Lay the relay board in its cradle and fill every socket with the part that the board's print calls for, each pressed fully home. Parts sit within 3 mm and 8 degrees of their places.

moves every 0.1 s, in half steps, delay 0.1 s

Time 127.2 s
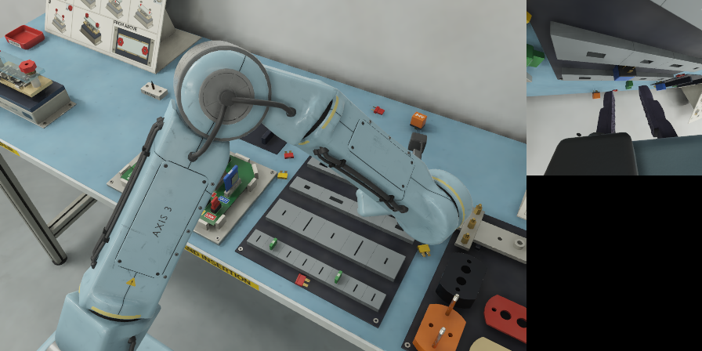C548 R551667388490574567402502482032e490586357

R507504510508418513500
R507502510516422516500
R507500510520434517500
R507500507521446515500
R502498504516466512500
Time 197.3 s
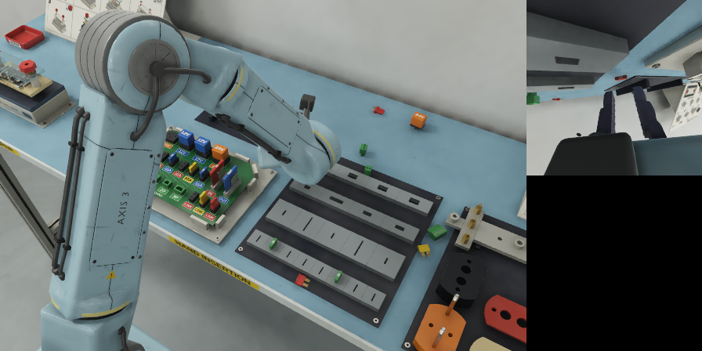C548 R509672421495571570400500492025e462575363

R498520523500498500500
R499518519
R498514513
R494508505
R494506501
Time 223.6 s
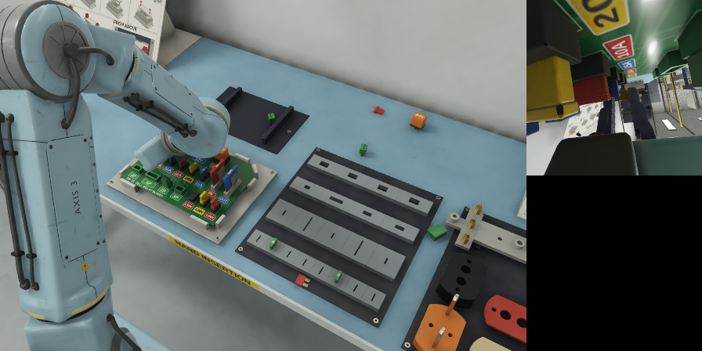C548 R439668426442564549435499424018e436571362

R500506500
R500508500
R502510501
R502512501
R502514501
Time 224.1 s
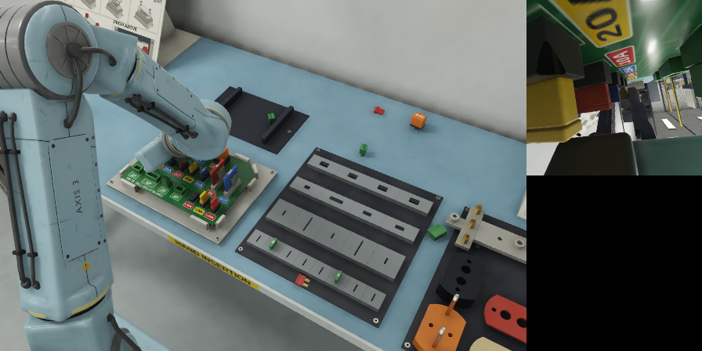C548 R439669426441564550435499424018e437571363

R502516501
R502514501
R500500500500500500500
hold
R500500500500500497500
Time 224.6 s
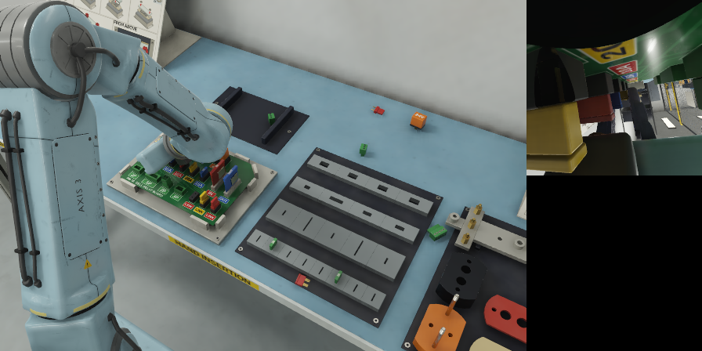C548 R439670426441563550435499424018e437572364

hold
hold
hold
R500500500500500500515
R500500500500500500506
hold
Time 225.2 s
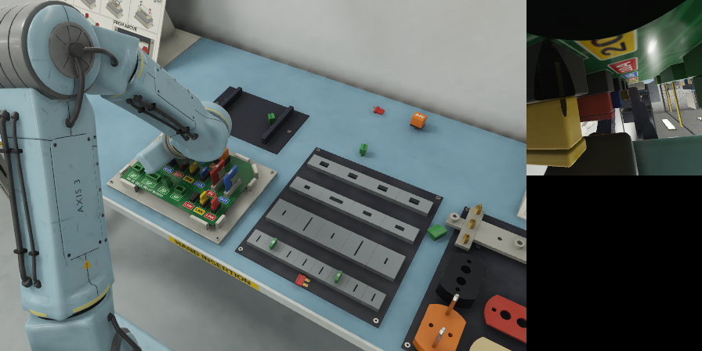C548 R439670426441564550435499424029e437572363

hold
hold
R502494501
R502484504
R509462504498502499500
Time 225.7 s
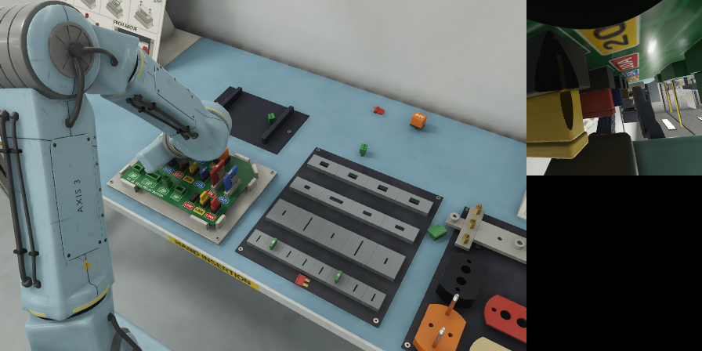C548 R439668426441564550435499424024e437571362

R519442501493504500495
R551448497484510498500
R582470495472518497500
R613488497464526496500
R628498496459532495500
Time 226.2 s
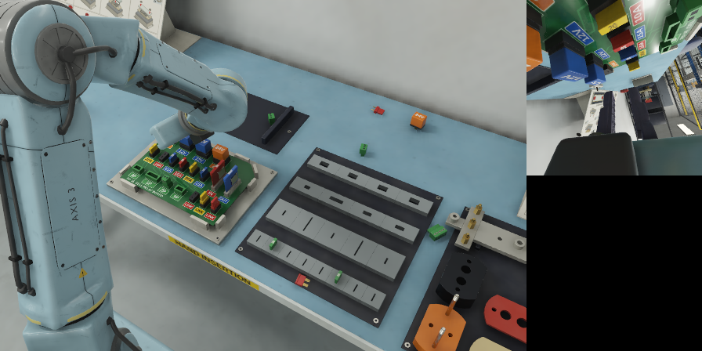C548 R456658426449574543426487434019e439568357

R639502499456538493500e519530548
R642502499457540491500e521538557
R644500498461542489500e530544558
R653500497462544488500
R653500497463544486500
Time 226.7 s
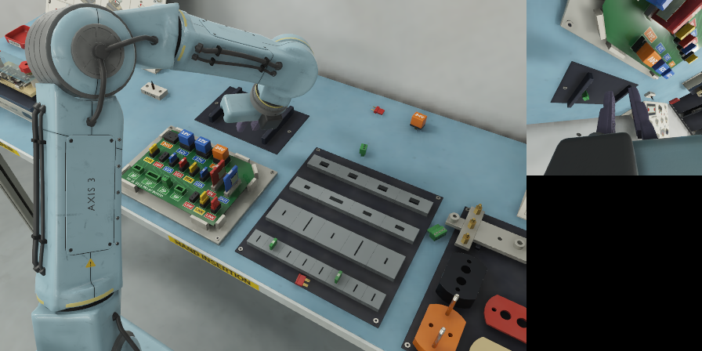C548 R496658425469592526406476475019e448579372

R653502497466544483500
R648500496470546481500
R636498499472546480500
R623506497475542480500
R605522494481536482500
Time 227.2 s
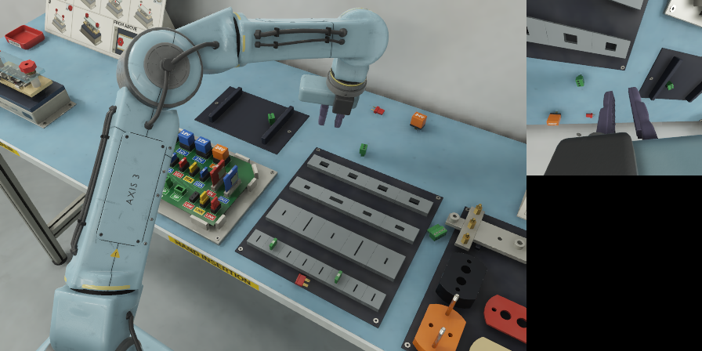C548 R534658424493600506403492521019e465598385

R572532495488524486500
R543540499494514491500
R519532501498506496500
R507520500
hold
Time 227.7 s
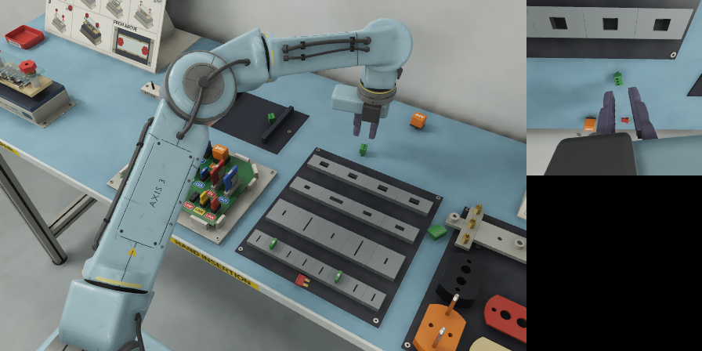C548 R545666423500600500406500534019e472607389

hold
hold
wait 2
R501504498
R501510498500502500500
R501518498
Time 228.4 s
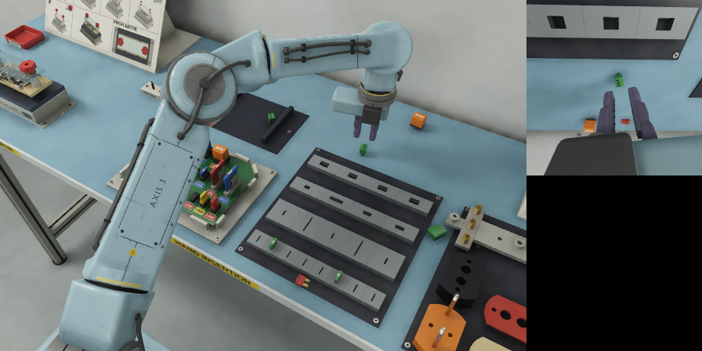C548 R545667423500600500406500534019e472608389

R498526499
R500530500
R500530503
R502524501
R500518500
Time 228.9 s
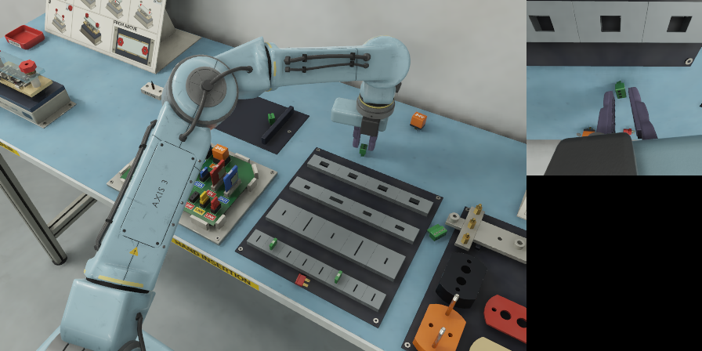C548 R546674423500600500406500535019e472611391

R499512502
R495508504
hold
hold
R500498500500500500481
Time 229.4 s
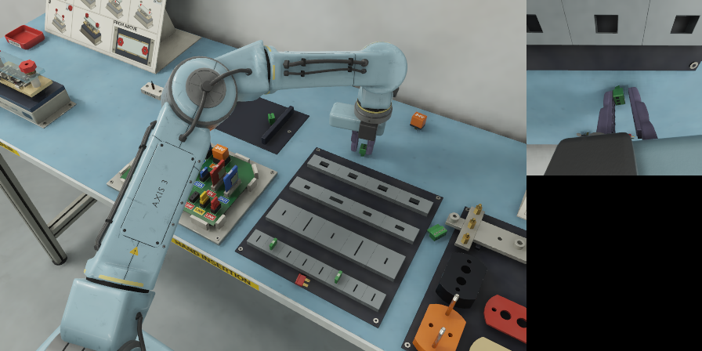C548 R545676424500600500406500535019e471611392

hold
R500500500
hold
hold
hold
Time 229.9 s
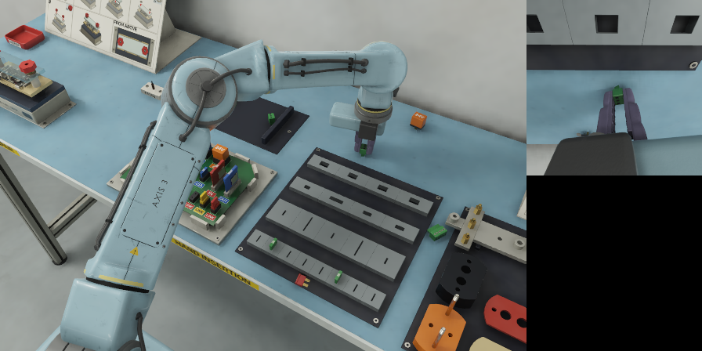C548 R545676424500600500406500535012e471611392

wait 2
R500490500
R498474499
R495438496e493476490
R488408496500496500500
R466394493500484500500
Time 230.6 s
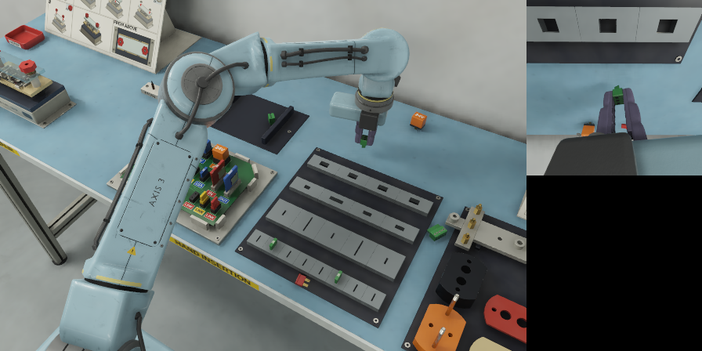C548 R544664423500600500406500533012e470606389

R438400487500472500500
R406432479500460500500
R384468473498452499500
R370490468497446500500
R361498464497442500500
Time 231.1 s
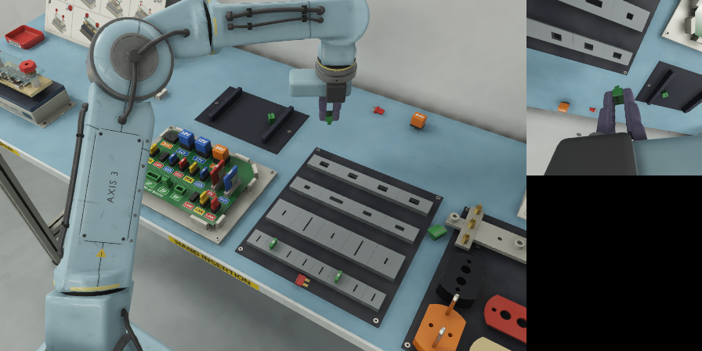C548 R518648417501600501400501496012e447584378

R358498464499442502500
R358496464499442502500
R363496465497442500500
R363500465497442500500
R364510466497444500500
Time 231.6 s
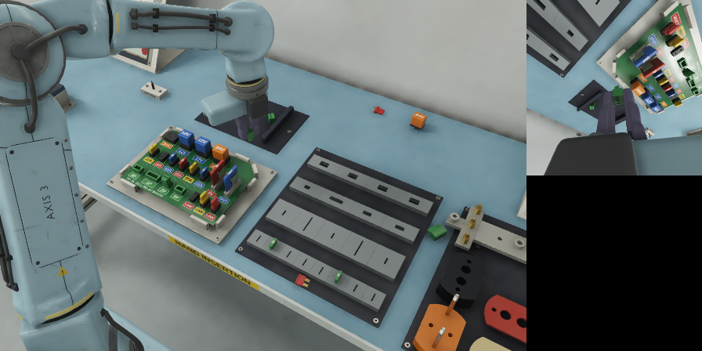C548 R481647408501600500417501445012e427567354

R371522466500446500500
R388542471500452500500e474482444
R413558477499462502500
R445566487497476500500
R471560492500488500500
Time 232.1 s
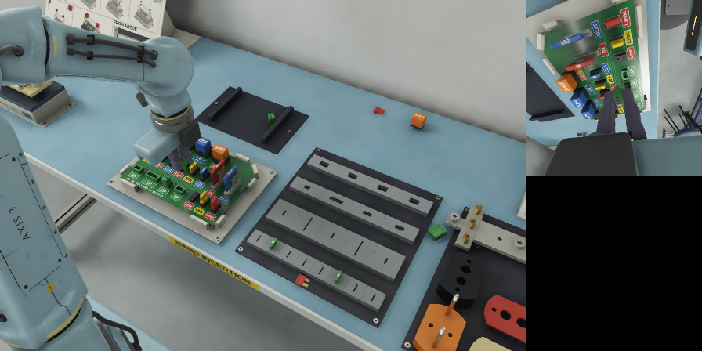C548 R455659401501600500444500417012e420563342

R488542496
R498522499
hold
hold
hold
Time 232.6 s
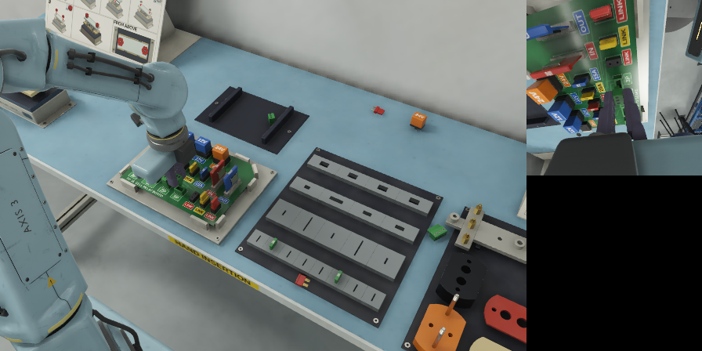C548 R454665400501600500445501416012e419564346

R500500500
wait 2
R500502500
R498506499
R498510499
R500510497
R501508498
R500506500
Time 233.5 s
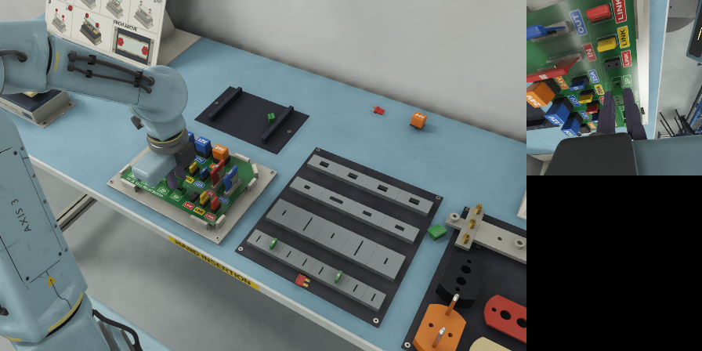C548 R453667400501600500445501416012e419565347

R500506500
R500506500
R500506500
R500508500498500499500
R500510500
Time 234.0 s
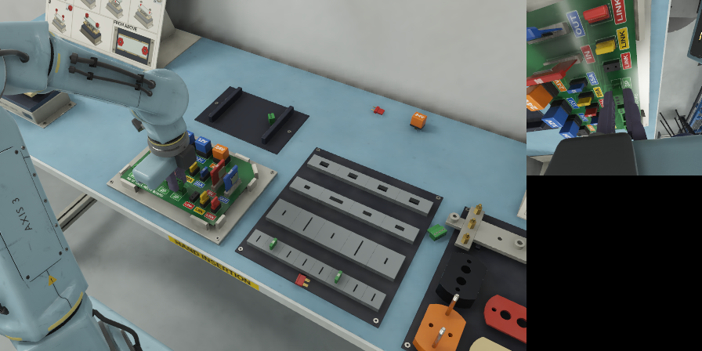C548 R454668400501600500445501416012e418565348

R498510499
R498512499
R498514499
R500516500
R500516500
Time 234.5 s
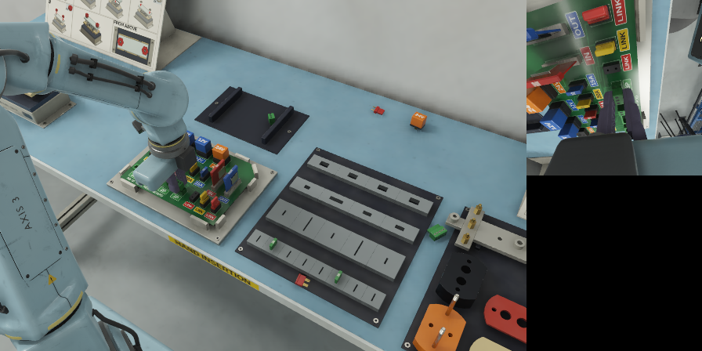C548 R454670400501600500445501416012e418566349

R500514500
R500500500
hold
hold
hold
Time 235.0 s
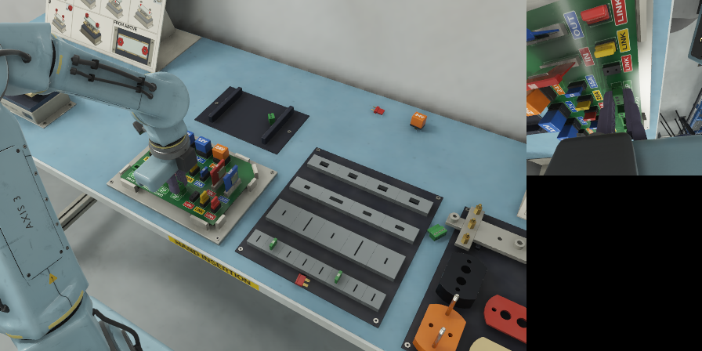C548 R454670400501600500445500416012e418566349

hold
hold
R498500499500500500514
R498500499500500500505
hold
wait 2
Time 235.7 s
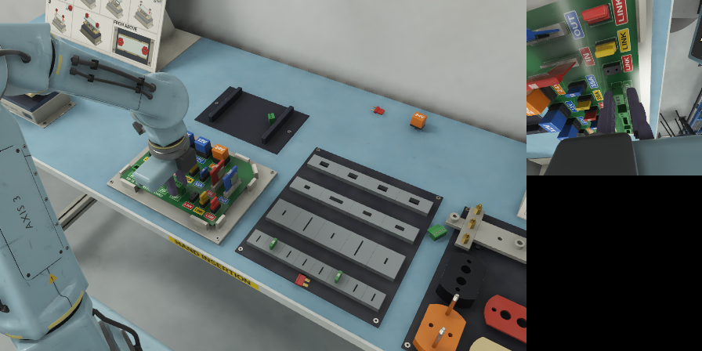C548 R454670400501600500445501416017e418565349

hold
R500496500
R500488503
R503466502
R507436497500504500500
R519424484500514500511
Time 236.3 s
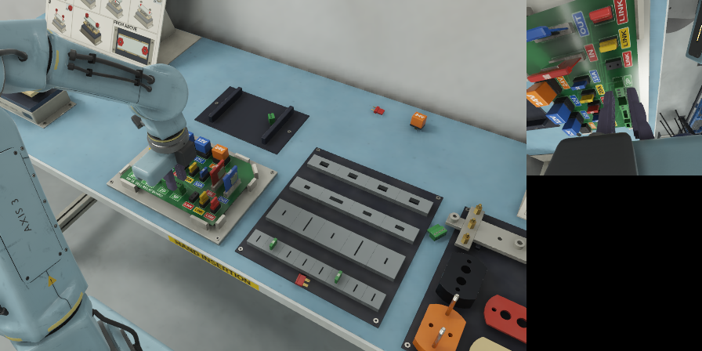C548 R454662400501600500444500417017e420563343

R541430468499530502500
R566452446499546502500
R584478428497560500500
R595496413497570500500
R599504411497574500500e520496490
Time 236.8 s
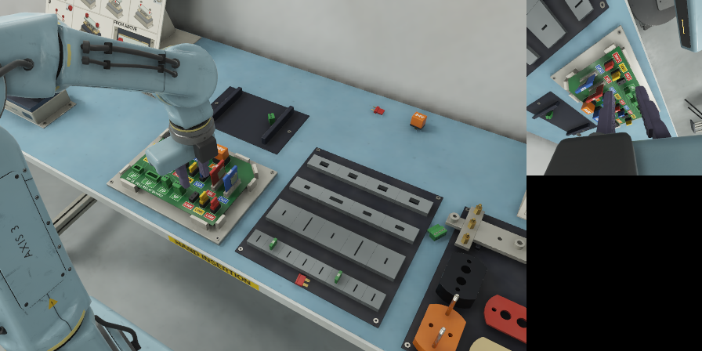C548 R472652384499600499414499450028e429558331

R600502409496576499500e513500507
R598496413494576498500e513504519
R595500416497570498500e508512547
R589510421497566498500e504528590
R580522430496560499500e517542613
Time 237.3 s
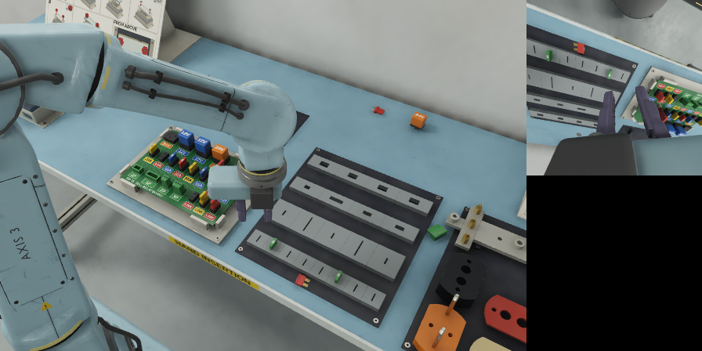C548 R498652361498600496401499515028e432561341

R570540444497548498500e542542599
R557554455497538498500e559536575
R538558468498526499500e555530554
R519554484498512499500
R505540494498504499500
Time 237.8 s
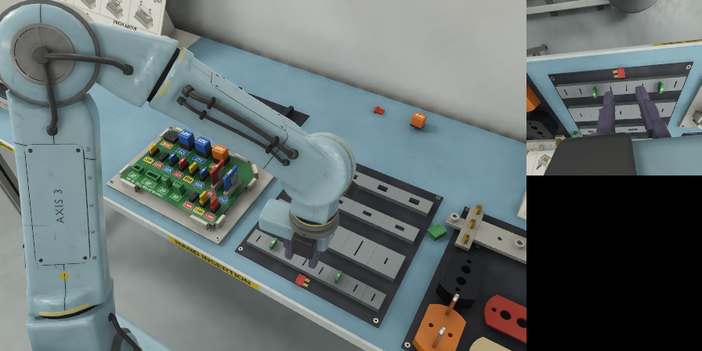C548 R511666350497600495411500545028e444570360

R498522499
R498510499501500498500
hold
R500500500
hold
hold
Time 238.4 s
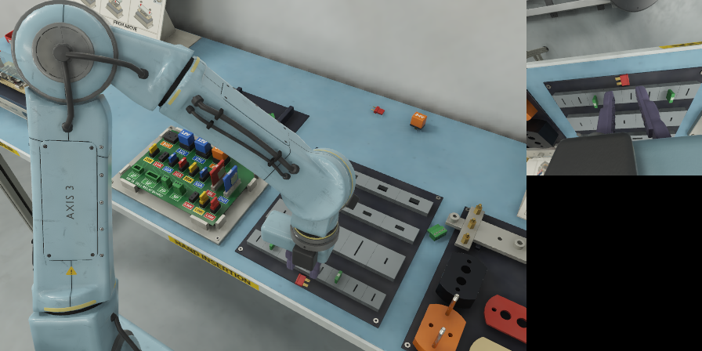C548 R511669350498600495411501546028e446571362

R499502502500498500500
R499506502500496500500
R498514499
R501522496500498500500
R501528496
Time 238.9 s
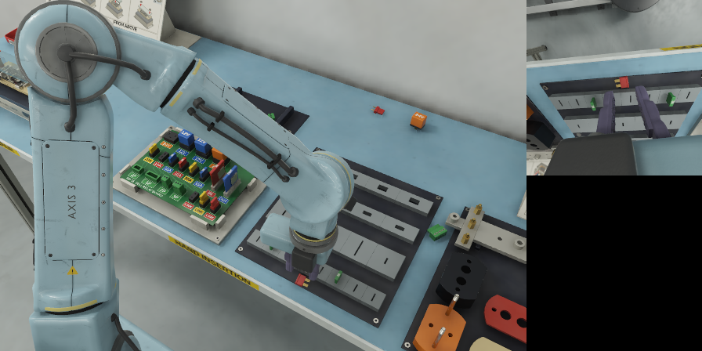C548 R511672350498600495410501544028e447572363

R501530498
R500526500
R500520500
R497512500
R494506501
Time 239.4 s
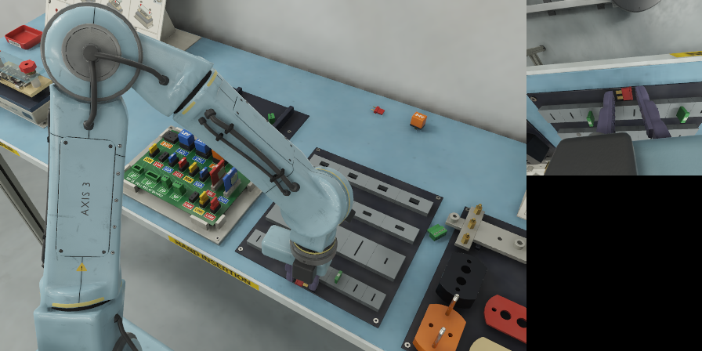C548 R511677349498600495410501544028e451574365

hold
R496504502
R496504502499500502473
hold
hold
hold
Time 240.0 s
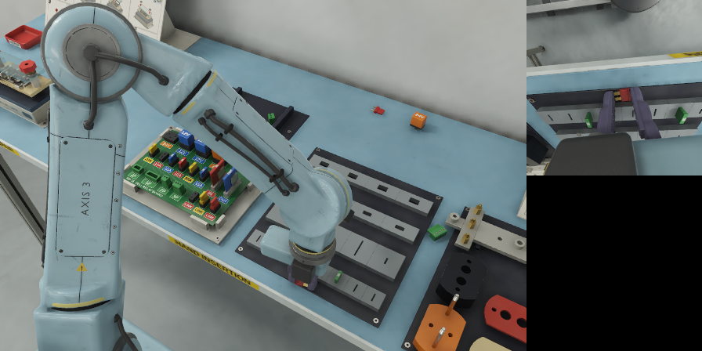C548 R510677350498600495410500544020e450574365

hold
hold
hold
hold
R500494500
R499482502500498500500
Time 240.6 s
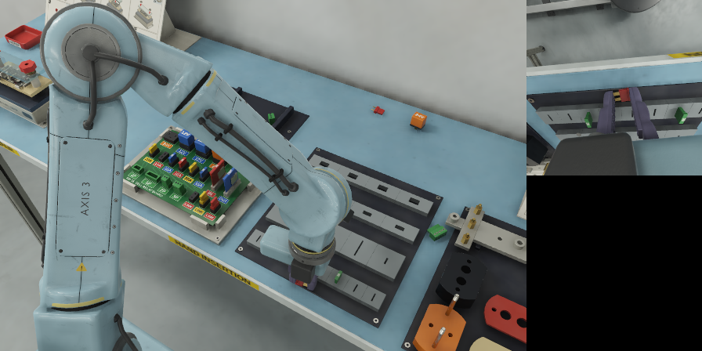C548 R510677350497600494410500544020e450574365

R497462508500494500500
R495450521500488500500
R488460551502472501500
R480478582502456501500
R473490606500442500500
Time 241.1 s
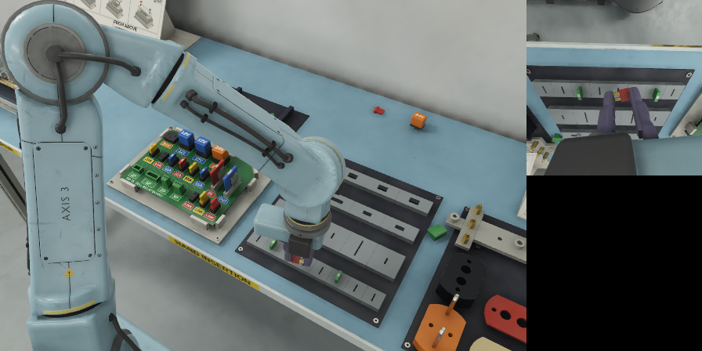C548 R508668360498600495403500524020e442570360

R467494621500432500500
R464500629502428501500
R461502632502428501500
R459504638502428501500
R460504641500428503500
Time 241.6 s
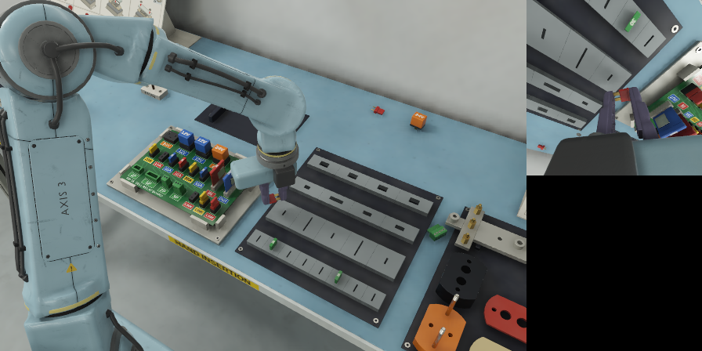C548 R497667396501600495409499459020e436573366

R463502636499428502500
R466498636500426500500
R466496633500426500500
R468496630499428502500
R468498633499428502500
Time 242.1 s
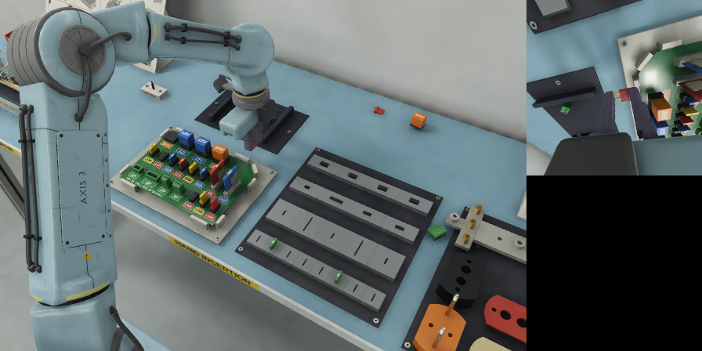C548 R487667432504600495456497410020e437583378

R469500628499432502500
R470512614499440502500
R471526595500448500500
R483536564500464500500
R494538535500480500500
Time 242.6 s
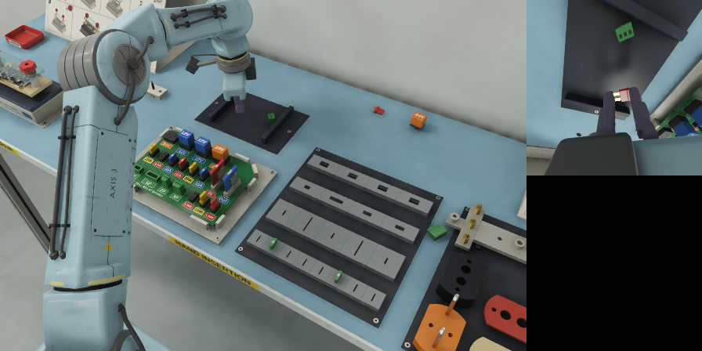C548 R479671460505600495506495400020e442599391

R505530514500492500500
R505518504
R504514501
R502514501500500500500
R500512500
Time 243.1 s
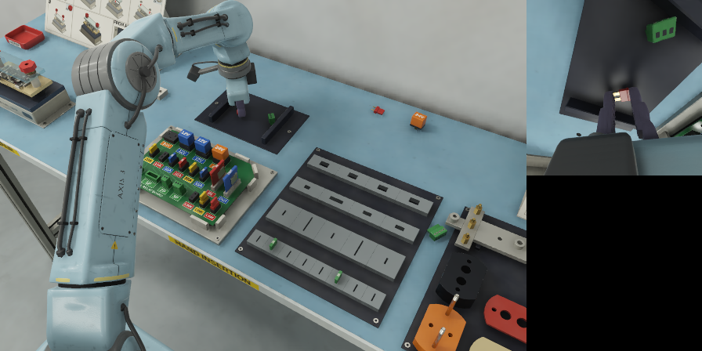C548 R480677462505600495510495401020e443603394

R501506498
R501504498
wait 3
R502502501500500500515
R502502501500500500507
hold
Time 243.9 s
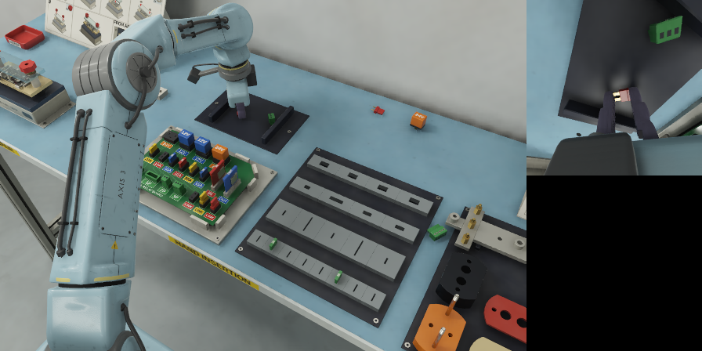C548 R480677462505600496510495401022e443603394

hold
R500500500
R500492503
R500482503
R502464501503506500500
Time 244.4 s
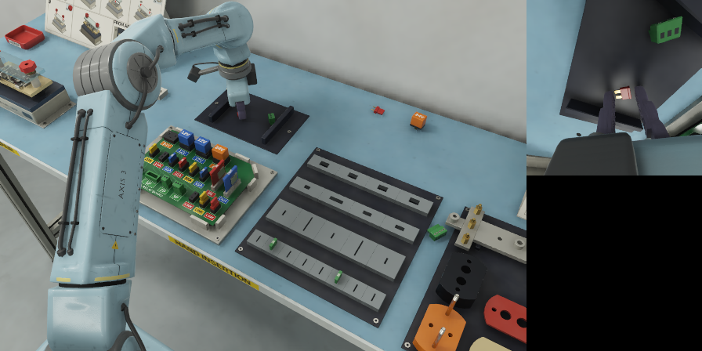C548 R480676462505600496510495401027e443603393

R503452500509514501503
R503458492521532505503
R504476488533552509503
R504490484543568516496e480440453
R507496483547576524500
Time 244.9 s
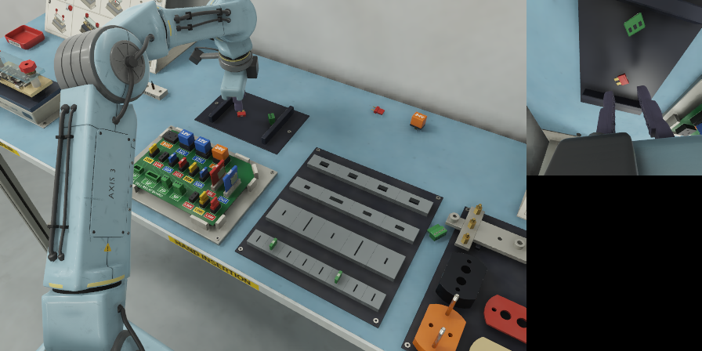C548 R481667460500597522466521408026e440591385

R508498481545574530500
R508496481543568533500
R506496485537558534500e531458453
R506496485531550535500
R508496486529544535500
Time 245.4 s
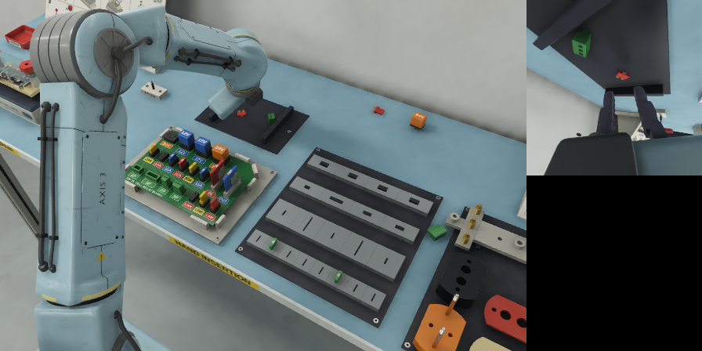C548 R483667456495584554419528449026e446579373

R507498487529540535500
R507500487529538538500
R505504486528536540500
R504512491521528532500
R504518495514516522500
